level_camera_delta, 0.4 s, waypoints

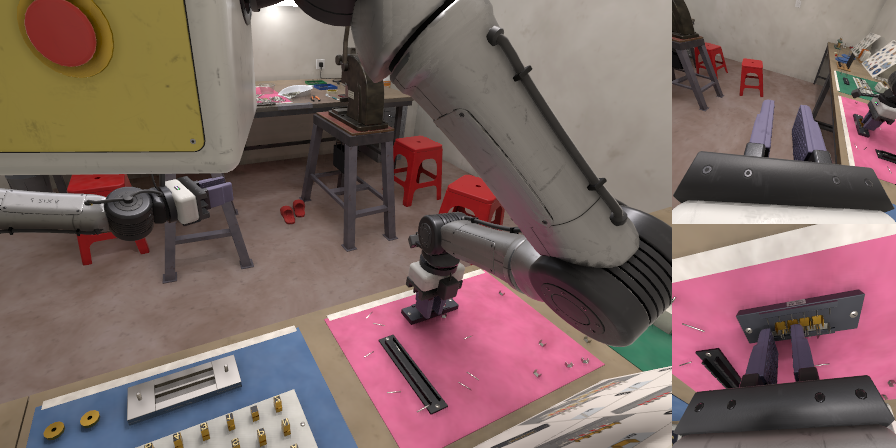R 206 521 571, 0 100 0, 91 0 42, 18. L -219 333 691, 77 0 64, 64 0 -77, 24. Base. Camera 554, 2 51 86, 100 -3 0

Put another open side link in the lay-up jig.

R503488501500508500500 B500500500
